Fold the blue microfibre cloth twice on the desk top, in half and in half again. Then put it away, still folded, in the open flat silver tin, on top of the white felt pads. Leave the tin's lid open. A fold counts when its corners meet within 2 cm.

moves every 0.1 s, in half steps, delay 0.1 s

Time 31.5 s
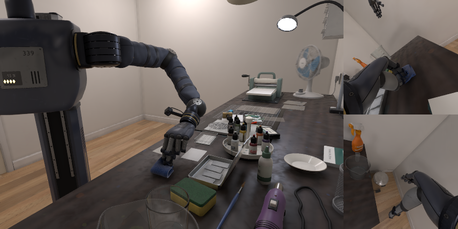C515 R435502313500600500520500402096t515488623i521606624m504606625r487607622l472604602e350461329 L498577396479590463544543579000t516460623i524444625m506445624r490457556l478458551e497501491

Lt500498499m501502499r500501501l500501501
Lt500499500m501502500r500501502
Lr500501503l501501502
Li500502500
Lt499499500r500501502l501501502
Lr500501502
Lt499500500r500501502l500501502
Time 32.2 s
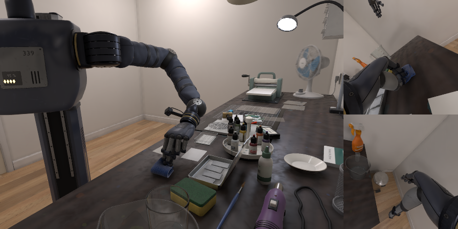C515 R435502313500600500520500402096t515488623i521606624m504606625r487607622l472604602e350461329 L498577396479591463544542579001t516461624i524445626m507446625r490459559l479460554e497501491

Li500501500m499500500r500500502
Lt499504500i500497500m500496500r500500502l500500502
Lt499508500i500492500m500491500r500500502l501501503
Lt500510500i500490500m500490500r500500502
Lt500507500i500491499m500491500r500500502l501501503
Li500495499r500500502l500500502
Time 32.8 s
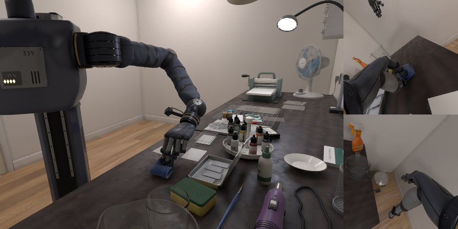C515 R435502313500600500520500402096t515488623i521606624m504606625r487607622l472604602e350461329 L498577396479591463544542579014t515468624i524439625m506439625r490459563l479461557e497501491

Li500498500m500498500r500500502
Li500500501
L502492505501500497500r500501501
L510476517507500495500m500501500r500501501
